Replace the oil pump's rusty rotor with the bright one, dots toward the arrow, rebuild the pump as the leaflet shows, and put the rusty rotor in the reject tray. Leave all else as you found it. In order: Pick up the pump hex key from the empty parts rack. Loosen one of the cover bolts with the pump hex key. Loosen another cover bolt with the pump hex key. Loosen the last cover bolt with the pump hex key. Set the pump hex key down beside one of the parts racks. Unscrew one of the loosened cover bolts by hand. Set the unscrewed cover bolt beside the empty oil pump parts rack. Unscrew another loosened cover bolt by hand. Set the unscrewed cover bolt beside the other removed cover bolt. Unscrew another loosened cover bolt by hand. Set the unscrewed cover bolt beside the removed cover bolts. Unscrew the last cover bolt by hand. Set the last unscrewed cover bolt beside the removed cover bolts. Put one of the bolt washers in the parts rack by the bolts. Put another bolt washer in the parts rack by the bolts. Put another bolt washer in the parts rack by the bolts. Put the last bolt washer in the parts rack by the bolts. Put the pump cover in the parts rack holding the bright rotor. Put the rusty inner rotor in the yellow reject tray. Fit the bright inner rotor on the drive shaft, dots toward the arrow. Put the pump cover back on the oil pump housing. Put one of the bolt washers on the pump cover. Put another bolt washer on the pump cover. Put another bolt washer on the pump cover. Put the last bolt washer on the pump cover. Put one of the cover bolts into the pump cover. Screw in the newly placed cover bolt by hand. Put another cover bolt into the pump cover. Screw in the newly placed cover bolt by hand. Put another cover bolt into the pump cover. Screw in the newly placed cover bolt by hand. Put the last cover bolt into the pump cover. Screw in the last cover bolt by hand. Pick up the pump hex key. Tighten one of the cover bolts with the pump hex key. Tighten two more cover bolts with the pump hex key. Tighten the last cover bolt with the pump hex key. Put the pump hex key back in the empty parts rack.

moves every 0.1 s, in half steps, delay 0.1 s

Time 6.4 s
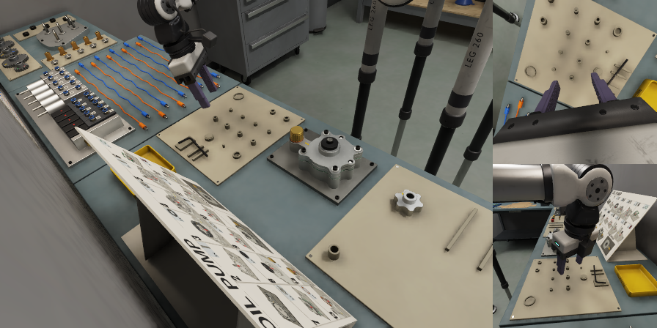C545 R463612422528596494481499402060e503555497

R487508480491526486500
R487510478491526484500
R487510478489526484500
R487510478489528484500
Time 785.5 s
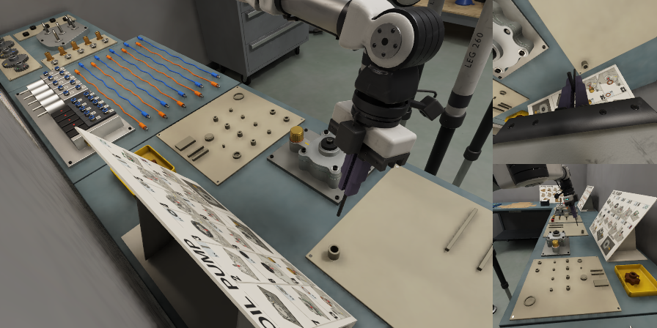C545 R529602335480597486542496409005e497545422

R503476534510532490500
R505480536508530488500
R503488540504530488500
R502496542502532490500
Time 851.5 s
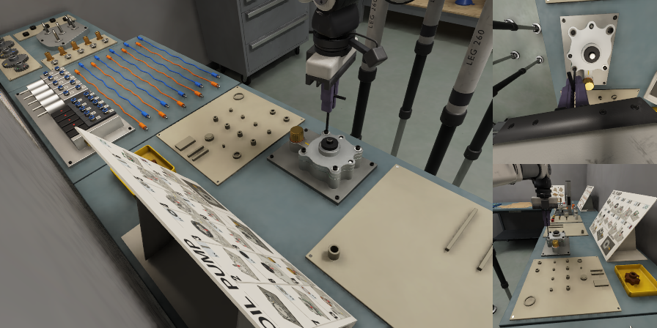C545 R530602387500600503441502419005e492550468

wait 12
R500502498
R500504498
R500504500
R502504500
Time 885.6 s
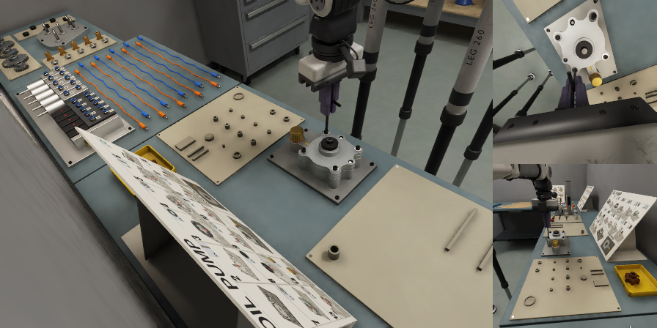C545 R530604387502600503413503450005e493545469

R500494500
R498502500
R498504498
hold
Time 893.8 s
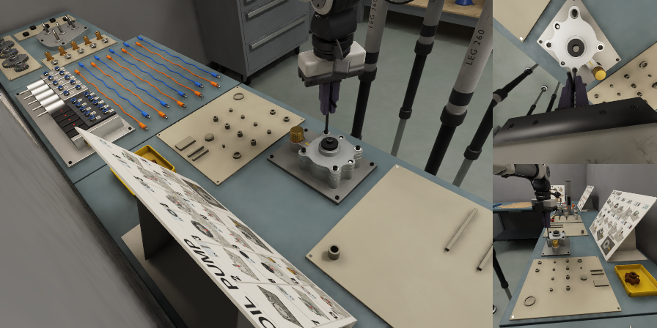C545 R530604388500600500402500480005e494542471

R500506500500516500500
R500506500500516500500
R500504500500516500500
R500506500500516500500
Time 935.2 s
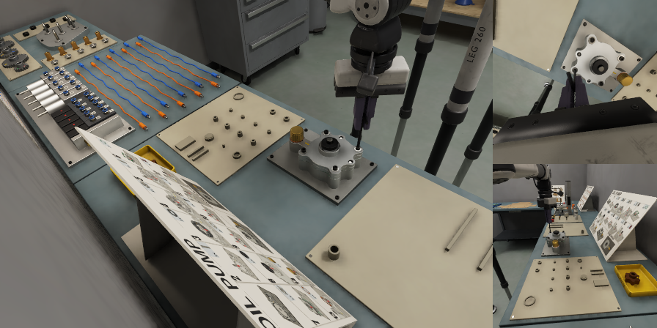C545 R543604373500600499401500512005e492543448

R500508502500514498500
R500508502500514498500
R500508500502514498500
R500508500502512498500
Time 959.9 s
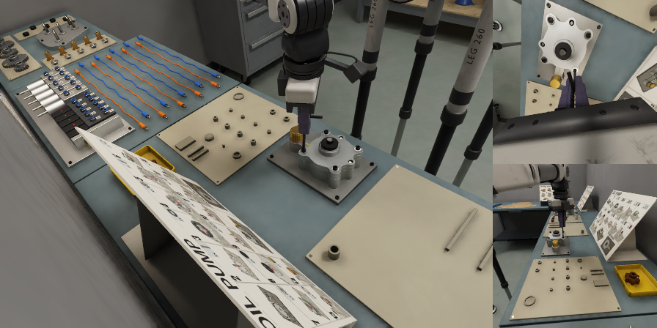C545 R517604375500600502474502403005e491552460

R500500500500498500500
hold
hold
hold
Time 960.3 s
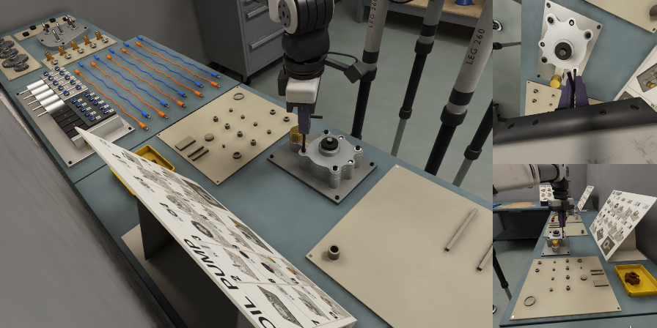C545 R517604375500600502474502403005e491552460

hold
hold
R500502500
R500504500
R500506500
hold
hold
hold
R500504500
hold
hold
hold
R500506500
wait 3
R500508500
R500508500500504500500
R500508500500516500500
R500508500500528500500
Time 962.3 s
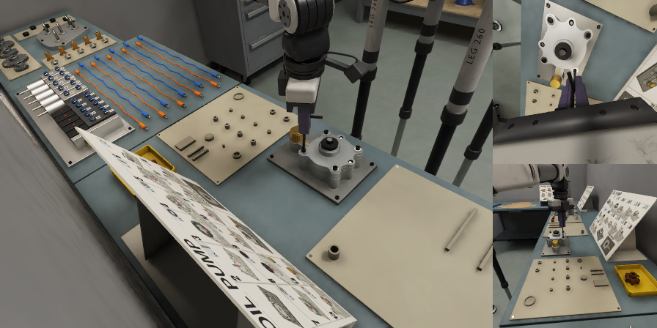C545 R517604375500600502473502404005e491552460

R500508500500536500500
R500508500500538500500
R500508500500536498500
R500510500500536498500
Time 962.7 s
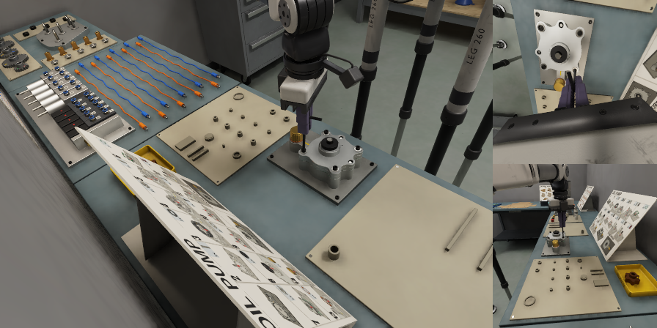C545 R517604375500600502451501413005e491551460

R502508500500536500500
R500508500500538500500
R498508500500538498500
R498508500500536498500
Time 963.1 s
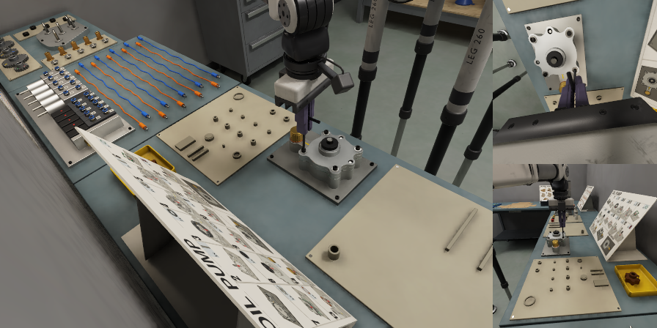C545 R516604375500600501430501429005e491549461

R500510500500536500500
R500508502500538500500
R500508502500538500500
R500508502500538498500
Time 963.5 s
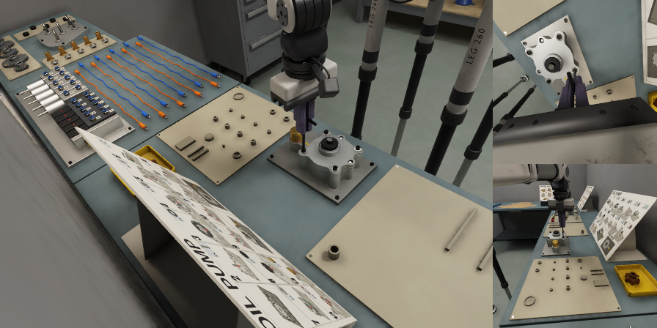C545 R516604375501600500414501450005e491548462

R500508500502538498500
R502508500502536500500
R500510500502526500500
R500508500500518498500
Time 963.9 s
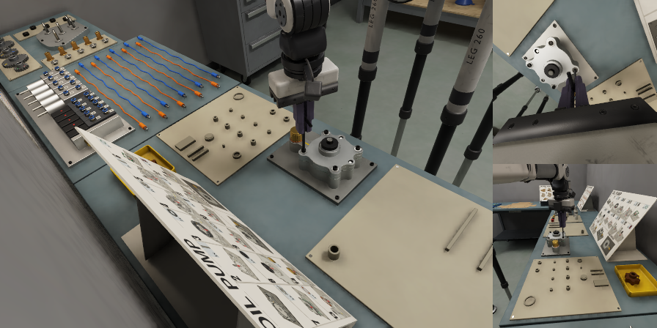C545 R516604375501600500403501475005e492546462

R500508500500514498500
R500508500500514500500
R500510498502514500500
R500508500502512500500
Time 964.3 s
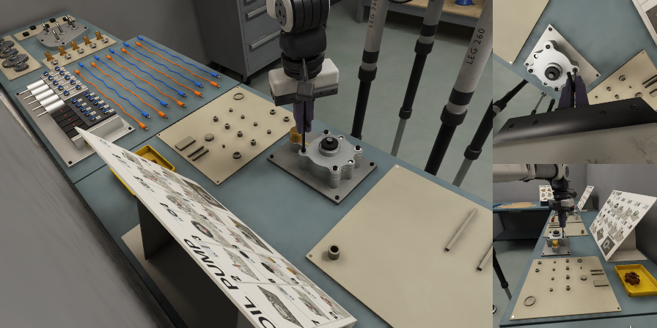C545 R516604375501600499401501485005e492546463

R498508502500512498500
R498510502500514498500
R500508502500514500500
R500508500502514500500
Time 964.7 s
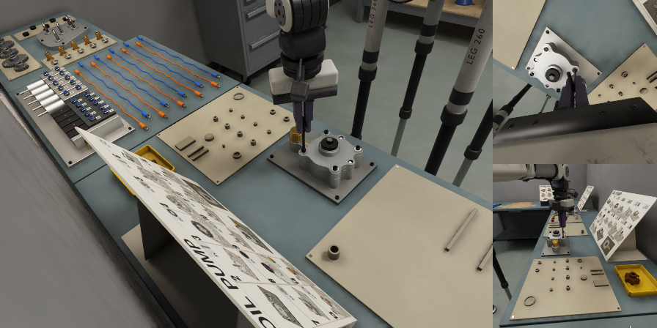C545 R516604375502600499400502494005e492546463

R500508500502514500500
R500510500502514500500
R498510502500512498500
R498508502500512498500
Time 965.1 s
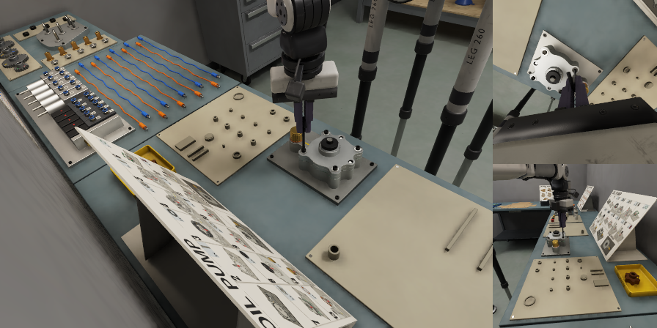C545 R516604375501600499400501504005e492544463

R500508500502514500500
R500510500502514500500
R498508502500514498500
R498508502500514498500
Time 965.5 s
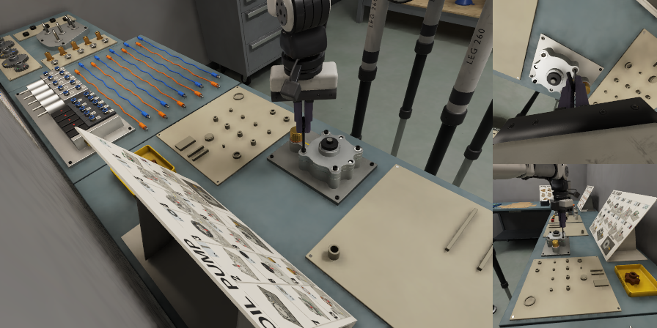C545 R516604375501600499401501512005e492544463

R500510500502514500500
R500508500502514500500
R498508500502514498500
R498508502500514498500
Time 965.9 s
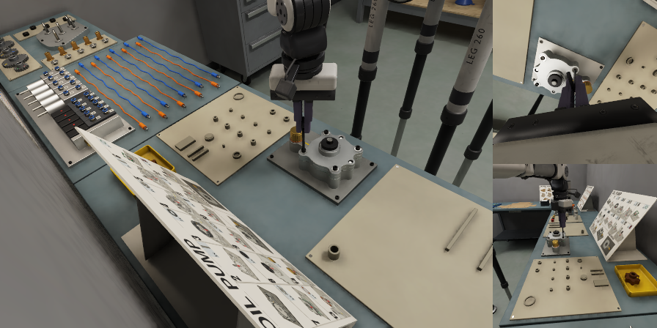C545 R516604375501600499402501521005e492543463

R500508502500514500500
R500508500502514500500
R500510500502514498500
R500508502500514498500
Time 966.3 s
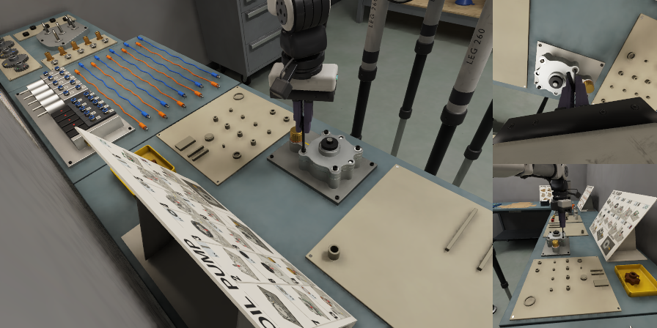C545 R516604375500600498405501530005e493543463

R498508502500514498500
R498508500502514498500
R498508500502514498500
R500508502500514500500
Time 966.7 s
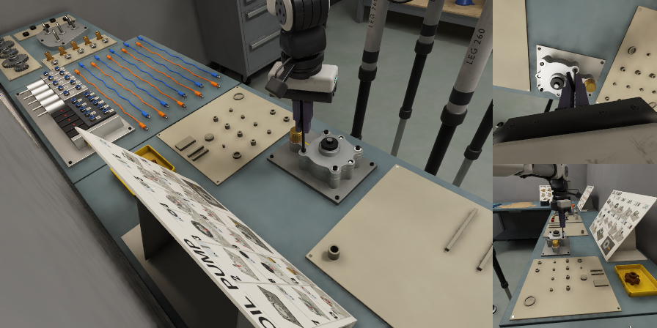C545 R516604375501600498408501538005e493542463

R500508502500514500500
R500508500502514498500
R500510500502514498500
R500508502500514498500
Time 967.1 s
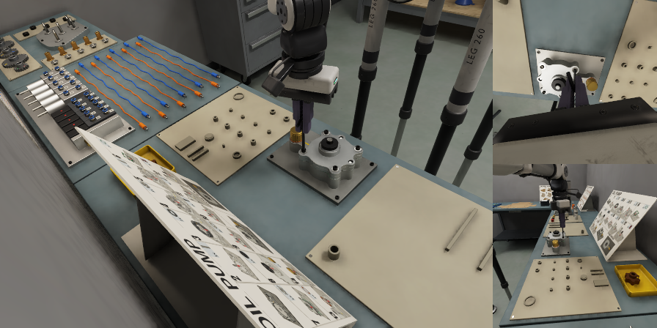C545 R516604375500600498411501546005e493541463

R500508502500514498500
R498508500502514498500
R498508500502514498500
R498508502500514498500
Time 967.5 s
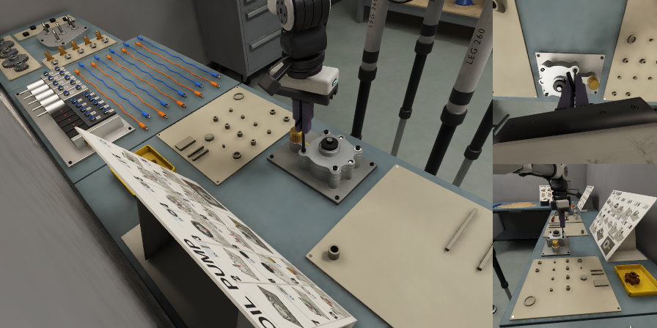C545 R516604375500600498416501554005e493541464

R498508502500514498500
R500510502500514500500
R500508502500514500500
R500508500502514498500
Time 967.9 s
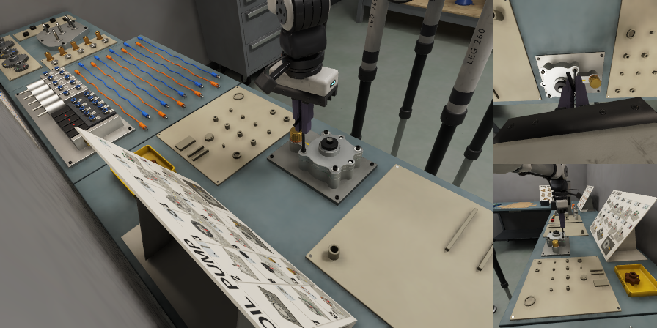C545 R516604375500600498421501561005e493540464

R500510500502514498500
R500508502500514498500
R500508500500514498500
R500510502500514498500
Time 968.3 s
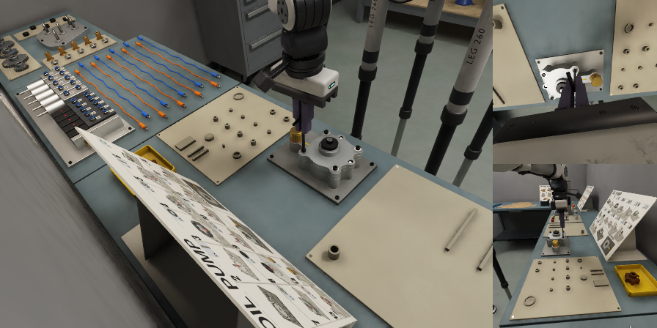C545 R516604375500600498427501568005e494539464

R500510500500514498500
R500508500500516498500
R500500500500498500500
hold
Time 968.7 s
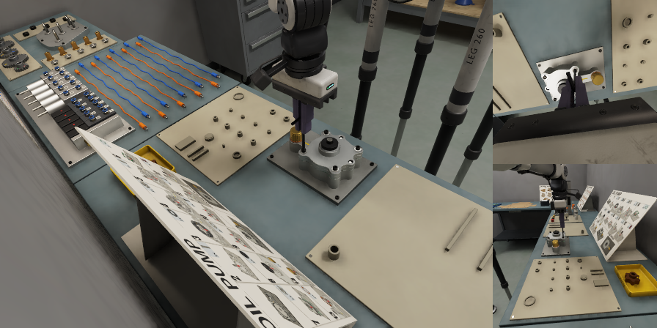C545 R516604375500600498433501575005e494538464

hold
hold
hold
R498486500500498500500e504500500
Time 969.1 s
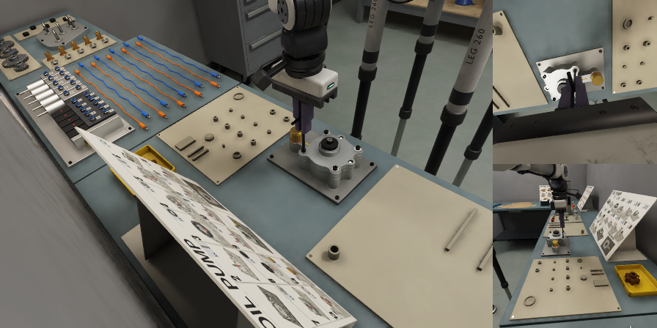C545 R516604375500600498431501572005e494538464

R496472502502496502500
R479468519502494502500
R457482538502492500500
R444496554500490500500
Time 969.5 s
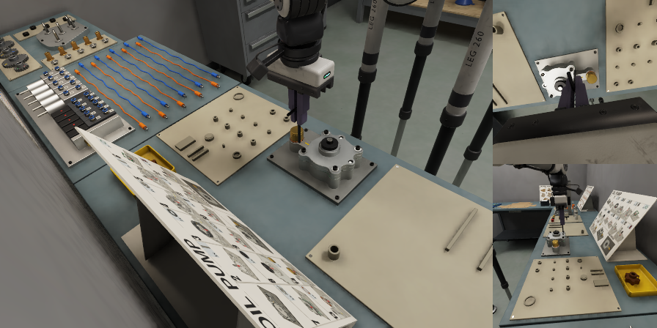C545 R513599378499600499428500570005e495537466

R436502562500488500500
R434502564500488500500
R432502563500488500500
R430504563500490500500
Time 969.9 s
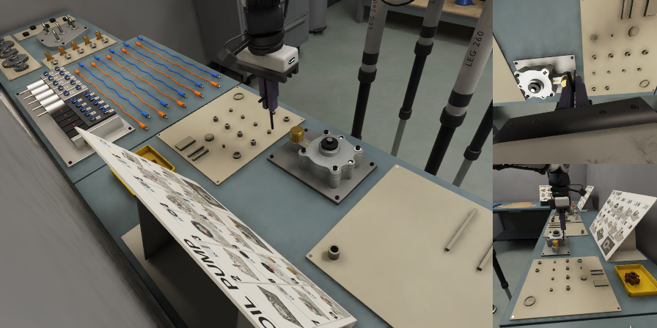C545 R499599391499600498422501563005e498540481

R430506563502490500500e518524551
R434512562502490502500
R436518564500492502500
R434518566500492500500
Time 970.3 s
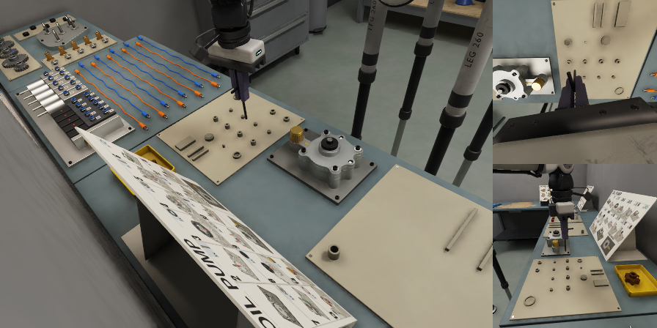C545 R484601405499600499418500557005e502545493

R436516566500492500500
R434516564500492500500
R436518560500492500500
R448522550502492502500
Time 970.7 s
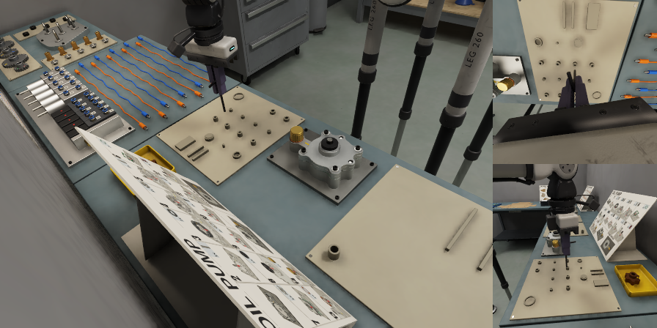C545 R470605419500600498414501552005e507549502

R461526539502494502500
R479532523
R494534508
R500522500
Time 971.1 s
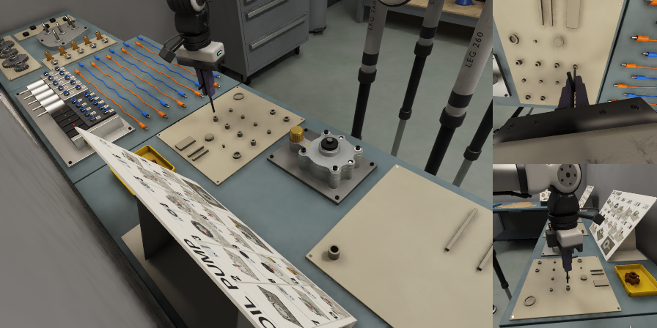C545 R463611426500600499413500549005e508553505

hold
hold
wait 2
R500504500
R500506500
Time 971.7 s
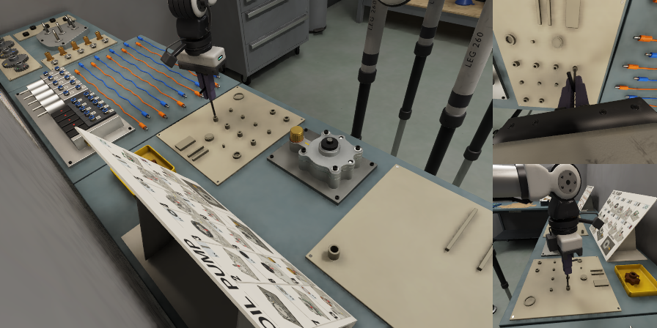C545 R463613426500600499413500549005e508554505

R502506500
R502504500
R500504500
R500504500
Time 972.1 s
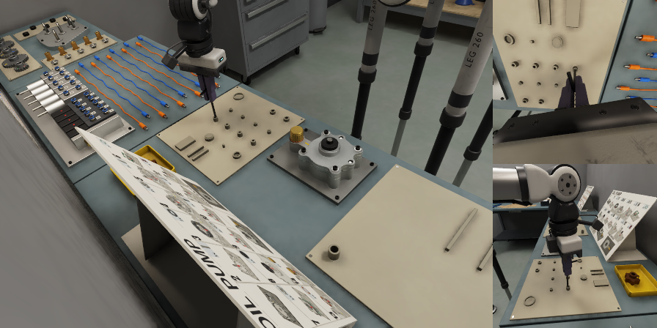C545 R463614426499600499413500549005e508554505

R500506498
R500506498
R500506498
R500504500
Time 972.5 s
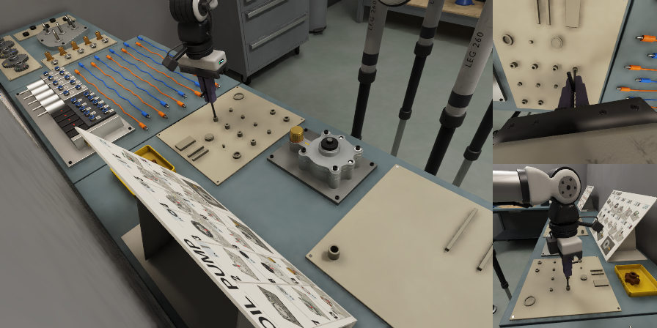C545 R463616426499600499413500549005e508555505

R500504500
R500506500
hold
R500504500
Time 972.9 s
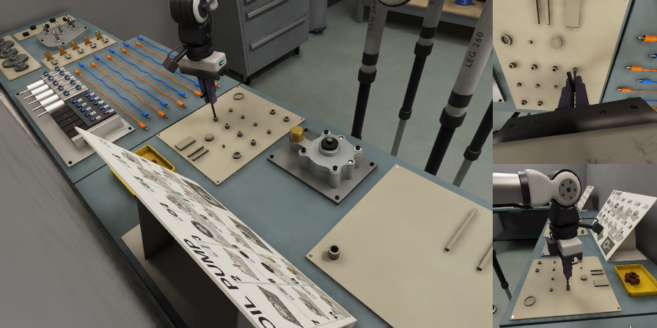C545 R463617426499600499413500549005e508555505

R500504500
R500506500
hold
R500504500
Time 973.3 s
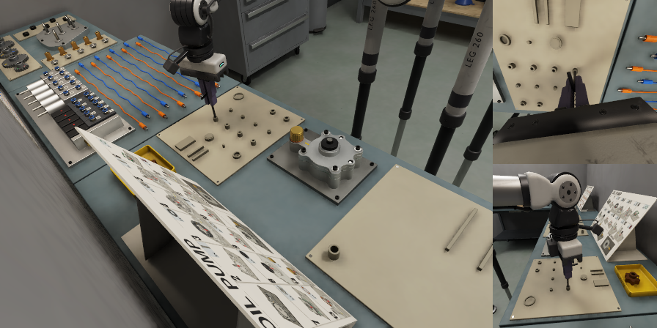C545 R463618426500600499413500549005e508556505

R500504498
R500500500
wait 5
R500500498500500500522
hold
hold
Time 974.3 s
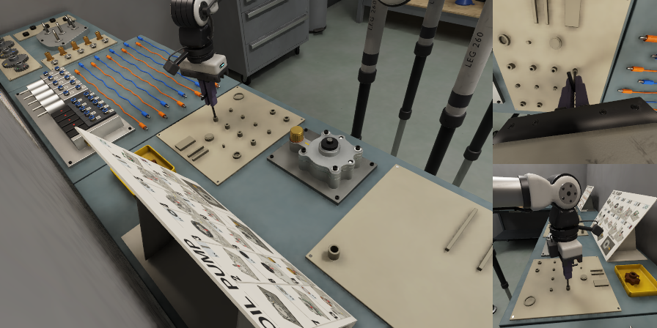C545 R463618426500600499413500549005e508556505

hold
R500500500
hold
hold
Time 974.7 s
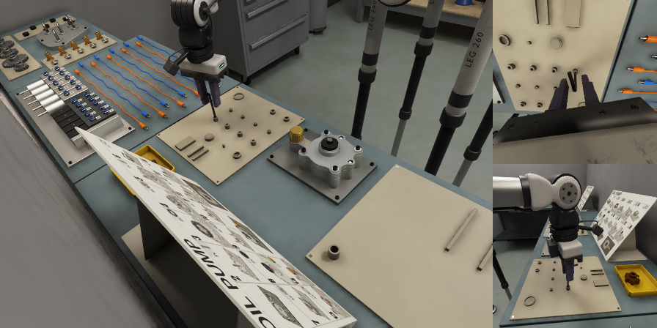C545 R463618426499600499413500549027e508556505

hold
R500482500
R500462500
R500446500500498500500
R502440500502494500500
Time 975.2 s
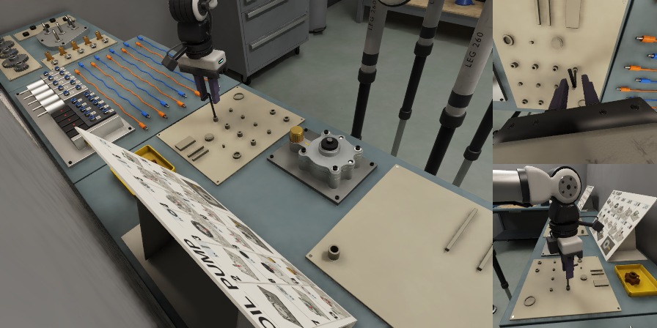C545 R463614426499600499413500549027e508554505

R506460500508484500500
R508484500514474499500
R510498498516470497500
R510500498516470497500
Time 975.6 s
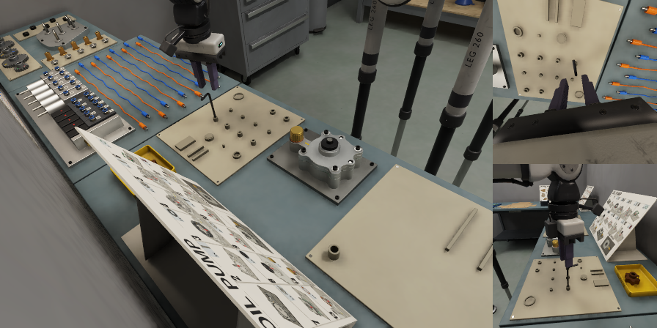C545 R464605426499600504408498538027e508548503

R508500500516470499500
R508500500516468499500
R508500500516468499500
R508500498516470497500
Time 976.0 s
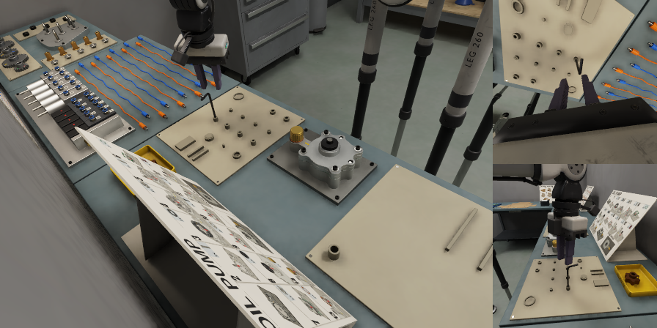C545 R466605426498599516401495515027e505545498

R508498498516470497500
R508498500516470499500
R508500500516470499500
R506500500516470499500
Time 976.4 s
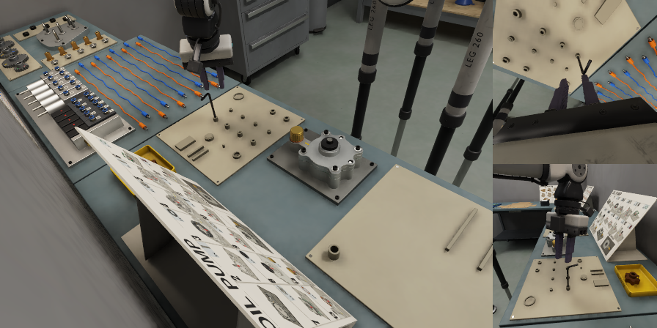C545 R467605425494596527400496491027e503542494

R506498498516470499500
R506498498516470499500
R506502498516470501500
R504506498514470505500
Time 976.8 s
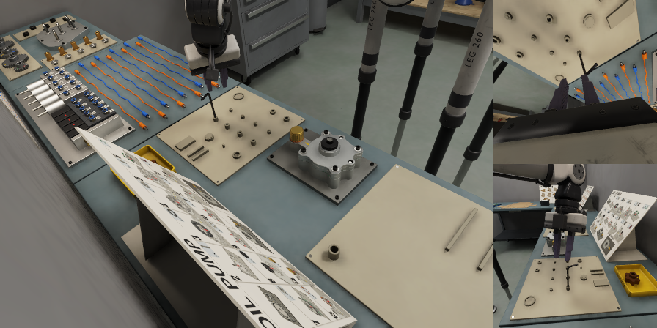C545 R469605425487592536405499469027e502539490

R502508498514470509500
R502508496514470511500
R502510494512470510500
R502512496512470510500
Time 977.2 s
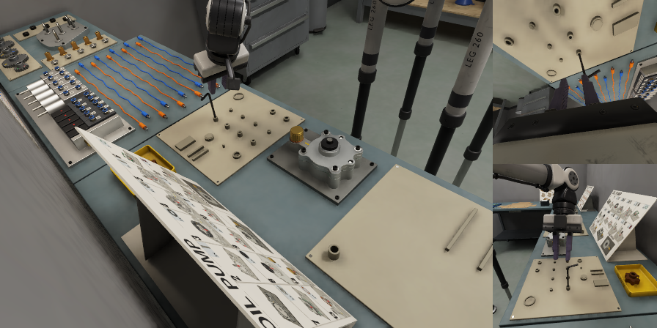C545 R469606424472587542415498448027e502536487

R500510496512470512500e498496492
R502508496514470511500
R502510494514470509500
R500510494512470510500
